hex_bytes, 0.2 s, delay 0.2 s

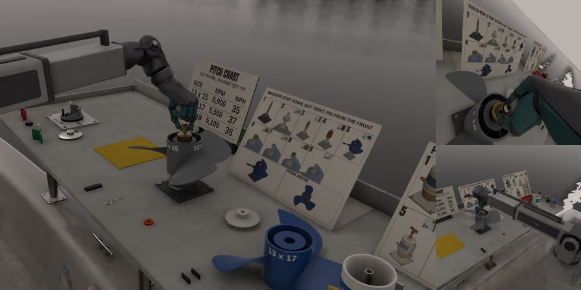R -79 446 1175, -1 100 -1, 94 1 -34, 7, tips 16 29 122, 15 67 123, 6 36 85, -8 31 76, -18 32 69. Base. Camera 1470, 1 39 92, 100 -4 0

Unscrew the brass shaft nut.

7F98008048137FA2A6FFF80C8128037FE7F37FB80D7F57E08017FB7EF7FF7F17DB800800800
